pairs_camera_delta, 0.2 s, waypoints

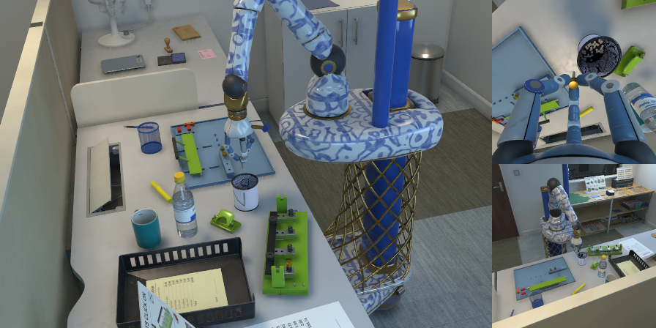R -15 -23 1808, 7 83 55, -70 44 -57, 11, tips 0 -14 146, 11 6 146, -11 6 147. Base. Camera 1106, -6 -84 -54

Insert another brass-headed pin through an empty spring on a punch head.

position x=+22 y=+30 z=-48 rotation rx=-0.5 ry=-7.1 rz=-4.6 grip=-11 thumb thumb_x=+0 thumb_y=+7 thumb_z=-3 index index_x=-8 index_y=-5 index_z=-4 middle middle_x=+9 middle_y=-6 middle_z=-5 | base forward=+0 left=+0 turn_left=+0.0
